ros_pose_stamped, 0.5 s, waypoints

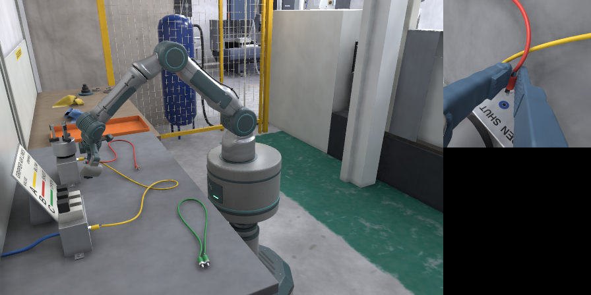R 632 -159 47, 0 -59 -81, 5 81 -59, 10. Base. Camera 768 1195 618, -44 -81 -38, -88 48 -1
pose: {position: {x: 0.6316, y: -0.1586, z: 0.0466}, orientation: {x: 0.024, y: 0.951, z: -0.309, w: 0.007}}
gripper: {position: 0.0101}
base: {forward: 0.0000, left: 0.0000, turn_left: 0.000}

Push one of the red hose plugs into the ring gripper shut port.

pose: {position: {x: 0.6402, y: -0.1586, z: 0.0483}, orientation: {x: 0.026, y: 0.951, z: -0.309, w: 0.000}}
gripper: {position: 0.0000}
base: {forward: 0.0001, left: -0.0001, turn_left: 0.000}
